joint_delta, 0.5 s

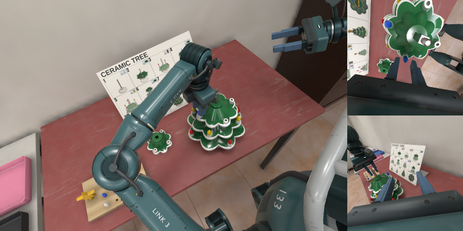R joints 113 82 -90 111 -46 41 -32, 484 -246 1112, 59 76 -26, 79 -61 0, 56. L joints 117 22 -93 86 -65 99 -19, 450 63 1013, 0 0 -100, -100 -9 0, 28. Torso joints 258. Base. Camera 128 231 1518, 56 -13 -82, -43 -89 -15

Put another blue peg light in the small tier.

L522586517555512538492500
